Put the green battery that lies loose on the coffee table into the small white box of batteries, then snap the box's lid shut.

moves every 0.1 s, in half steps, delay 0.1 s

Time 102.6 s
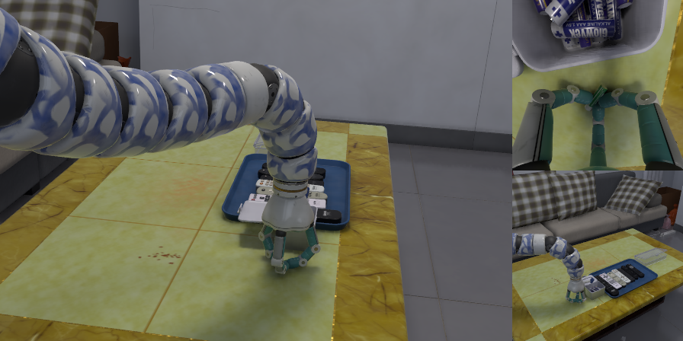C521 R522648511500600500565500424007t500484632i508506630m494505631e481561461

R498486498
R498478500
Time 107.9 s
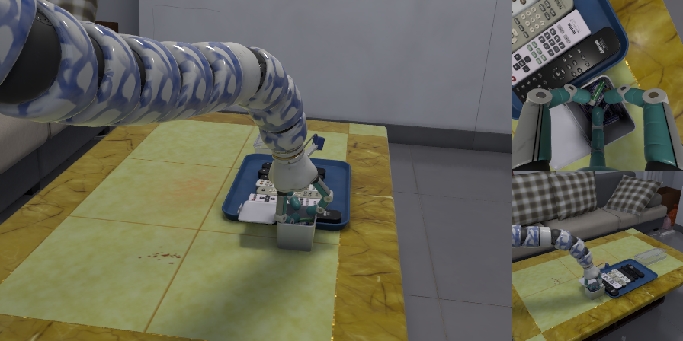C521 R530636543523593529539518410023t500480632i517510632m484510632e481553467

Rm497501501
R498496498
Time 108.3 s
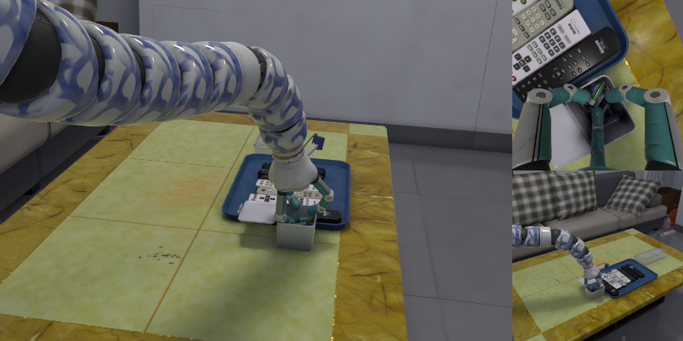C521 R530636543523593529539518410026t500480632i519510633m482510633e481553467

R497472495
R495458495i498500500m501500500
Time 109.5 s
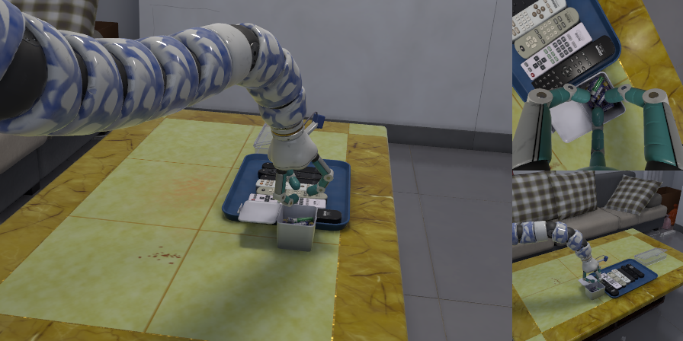C521 R529625541523593529540518410028t500478633i519511633m481511633e475551466

R457490491501482488500t500476513i522513513m478512513e447506481
R459490491501484488500t500482512
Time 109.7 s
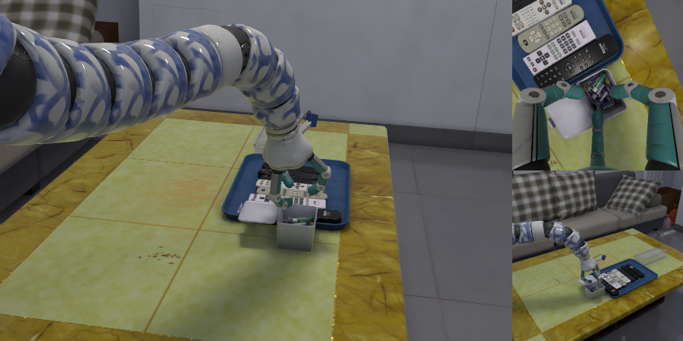C521 R525624540525592531545517412061t500464639i534520644m466520644e470552464

R465488493502484488500t500489507i507504503m493504503
R464490495502486490500i503502501e435514499
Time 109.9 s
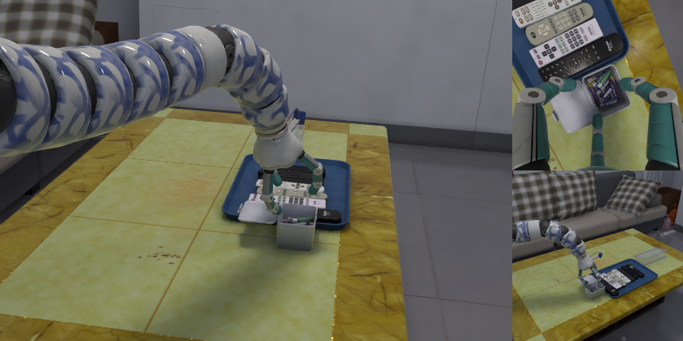C521 R522623540527591533550516415077t500454646i540523646m460523646e464552463

R464488495500486490500e421518508
R459492491499484487500t500498499e406524517
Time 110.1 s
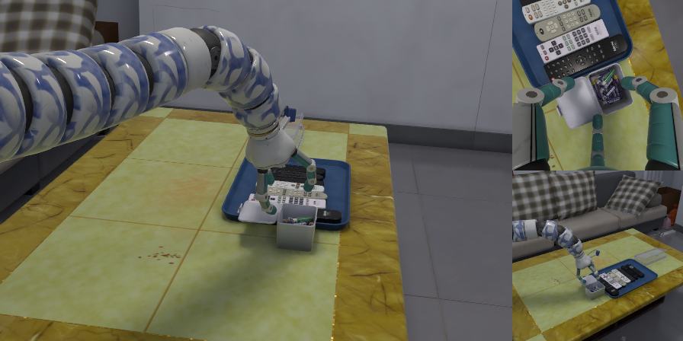C521 R519622540528589535555515418079t500454647i541524647m459524647e457554463

R453490488499480485500e392528518
R450490487499478484500t500499500e391526514
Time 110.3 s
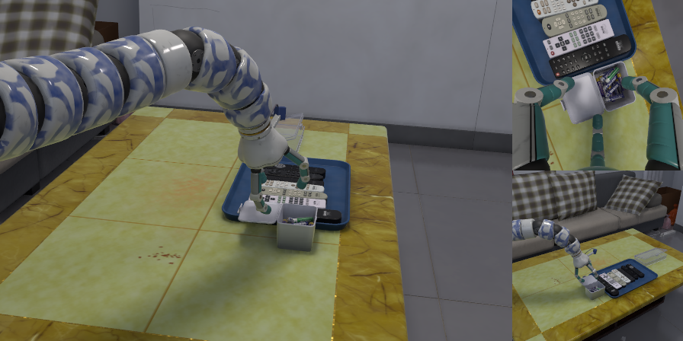C521 R515621539530588537560513421080t500452646i541524647m459524647e448556465

R440490485500476482500e387522511
R433490486501474478500e383520504
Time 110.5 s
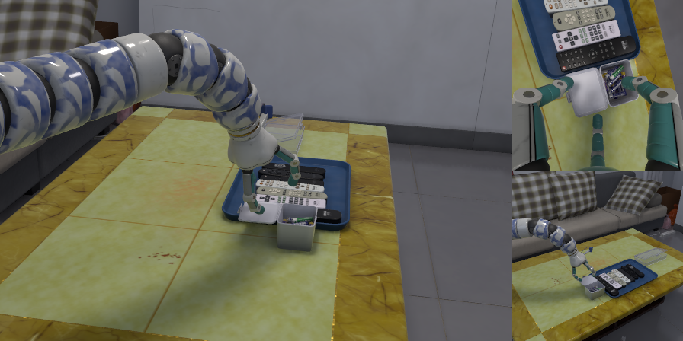C521 R511620538531586540566510426080t500452646i541524647m459524647e438558466

R430506483499474477500
R440530485498476479500
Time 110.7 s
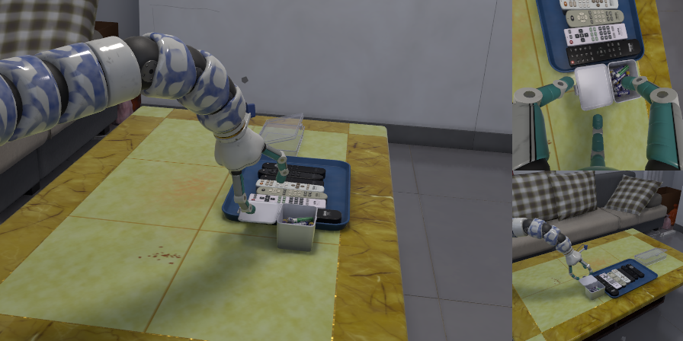C521 R505620536533584543573506432080t500452646i541524647m459524647e428559466

R455552491499482484500
R478558495
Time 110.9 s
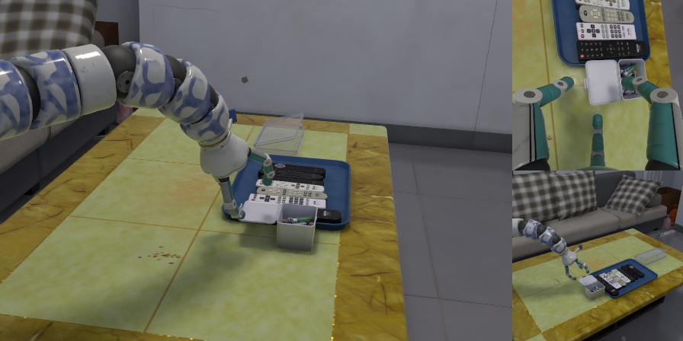C521 R501625535535582545578502437080t500452646i541524647m459524647e422562464

R491552502
R505532515
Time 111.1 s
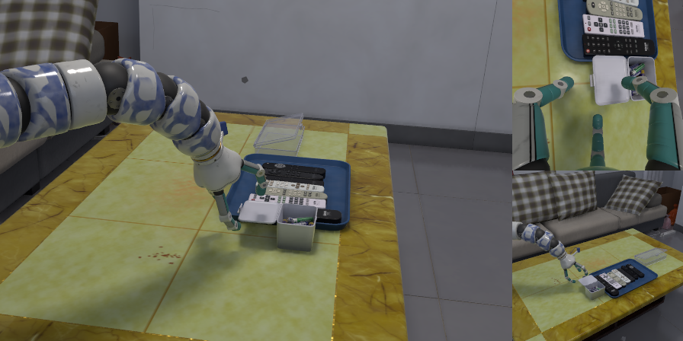C521 R499630535536582545578500438080t500452646i541524647m459524647e421566463

R512516529
R515506538
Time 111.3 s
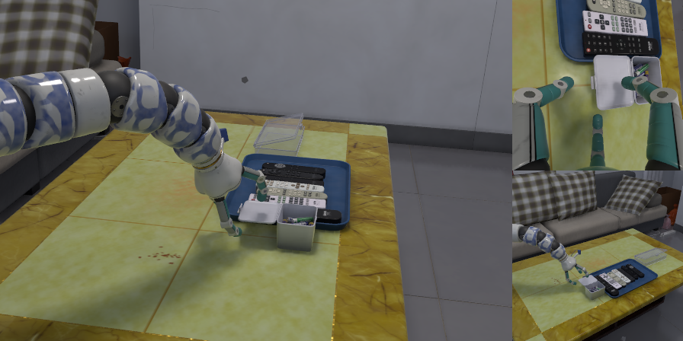C521 R501632538536582545578500438080t500452646i541524647m459524647e424567464

R513494533
R504470521
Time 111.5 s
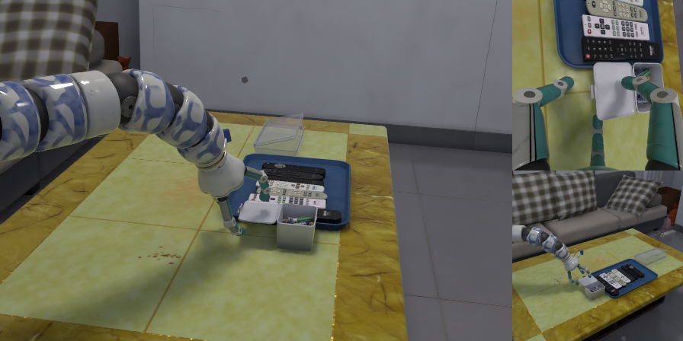C521 R502632541536582545578500438080t500452646i541524647m459524647e428568464

R496452509
R498440502
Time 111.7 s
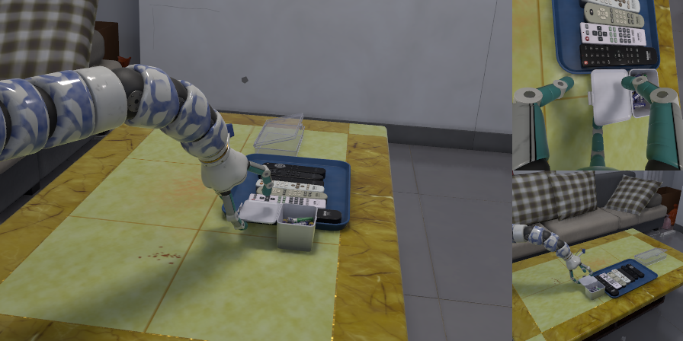C521 R502629542536582545578500438080t500452646i541524647m458524647e428565465

R509432498
R528428496
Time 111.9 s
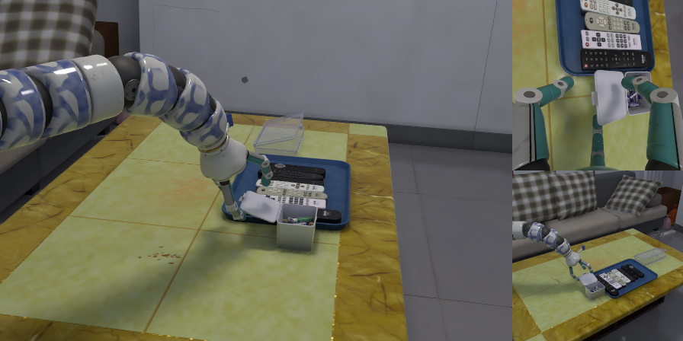C521 R502623542536582545579500438080t500452646i541524647m458524647e427562466

R544432497498500502500
R556444504493500505500
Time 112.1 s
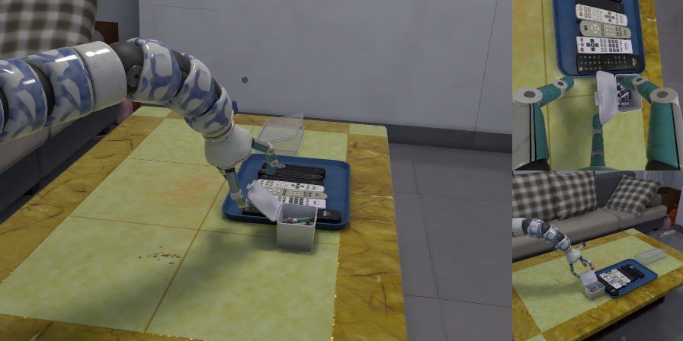C521 R506617542535582545578500438080t500452646i541524647m458524647e430558467

R565458512491500506500
R568472516490500508500
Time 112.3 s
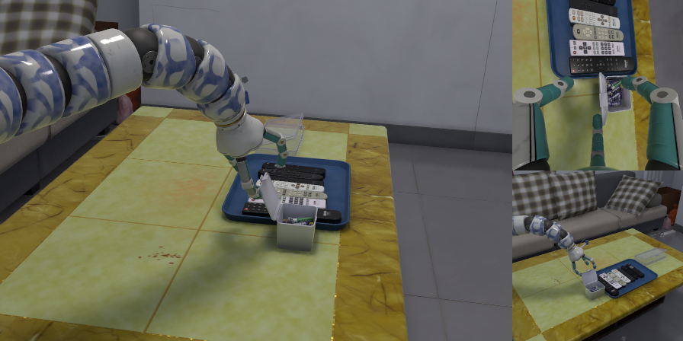C521 R512613543534584543578500438080t500452646i541524647m458524647e439555468

R564488516490500510500
R563500513490500510500e607508514
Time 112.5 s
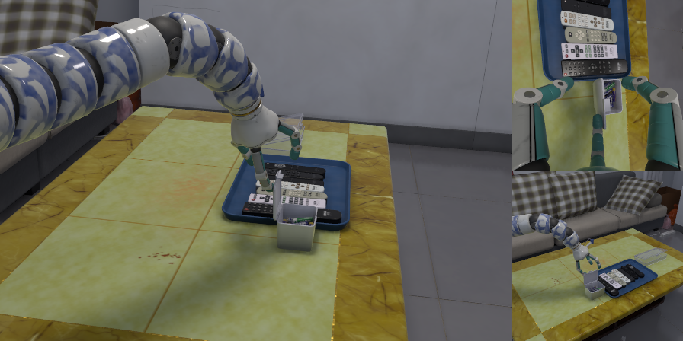C521 R518612545532586539578499438080t500452646i541524647m458524647e450553468

R556508514492498509500e603508518
R556512518492498509500e601502517
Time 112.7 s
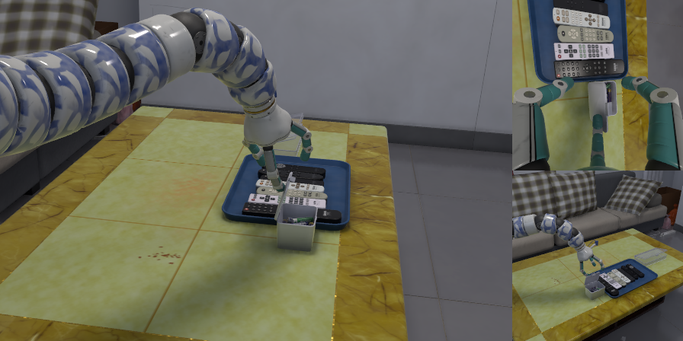C521 R521614546529588537578500438080t500452646i541524647m458524647e457554469

R558512514492500509500
R547518510492500507500
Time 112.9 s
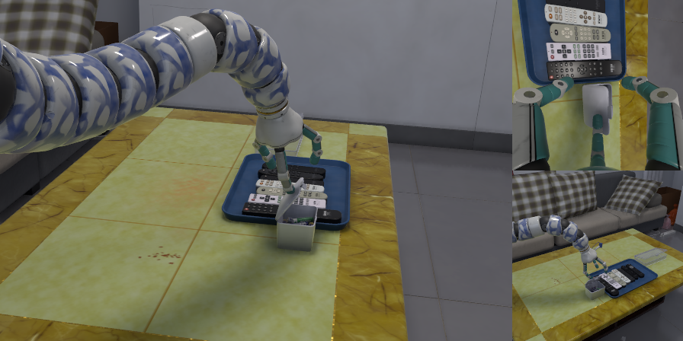C521 R528615547527590534578500438080t500452646i541524647m458524647e467552470

R536526505492500507500
R530534502495500505500
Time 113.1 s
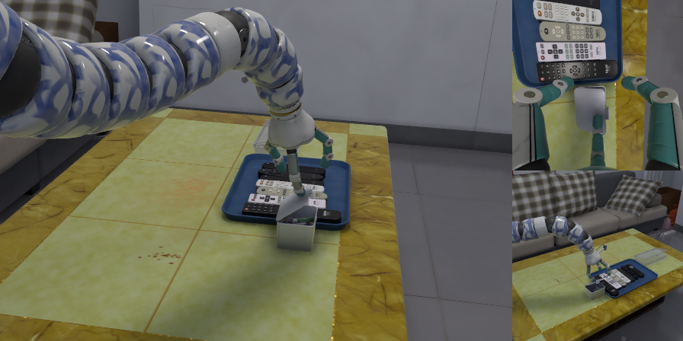C521 R531617548525591531578500438080t500452646i541524647m458524647e475549471

R528536496495500505500
R515534495
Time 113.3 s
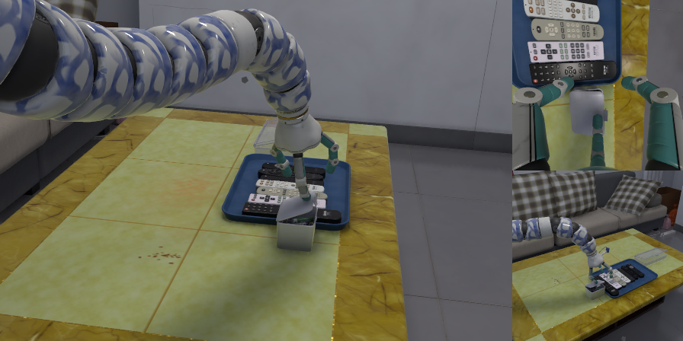C521 R533621548524592529578499438080t500452646i541524647m458524647e481547472

R511522496
R498520498
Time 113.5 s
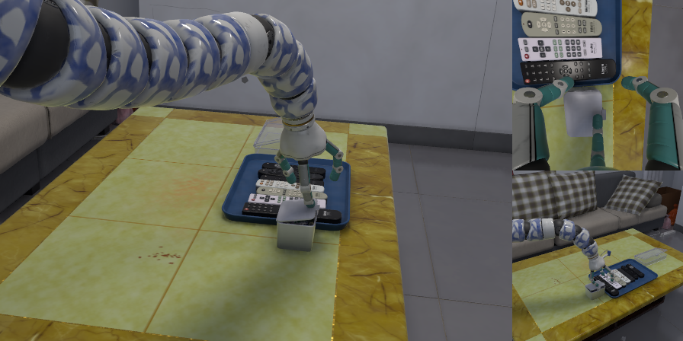C521 R535624548523593529578500438080t500452646i541524647m458524647e483546472

R500514498
R498512498
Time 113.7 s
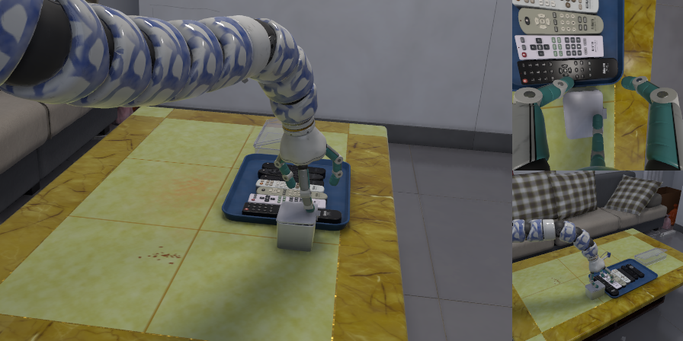C521 R535625548523593529578500438080t500452646i541524647m459524646e484546472

R500512500
hold
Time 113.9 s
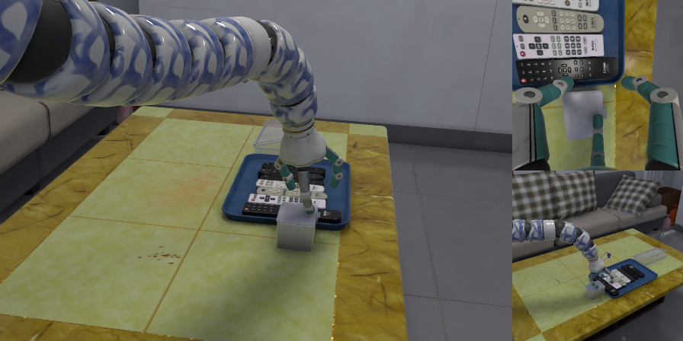C521 R535626548523593529578500438079t500452646i541524647m460524646e484546472

R500504500m498500501
R500496500m497500501
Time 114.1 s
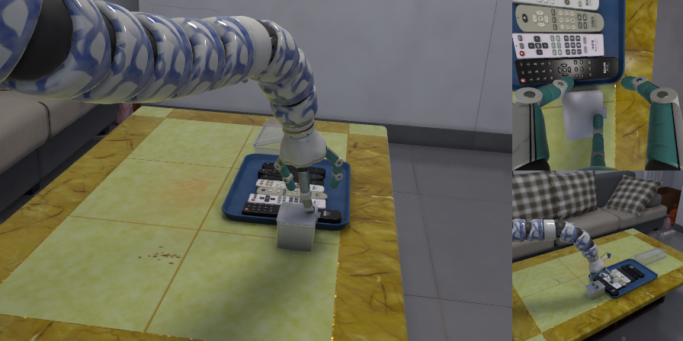C521 R535626548523593528578499438079t500452646i541524647m461524646e484546472

R498486500
R498472500m496501501
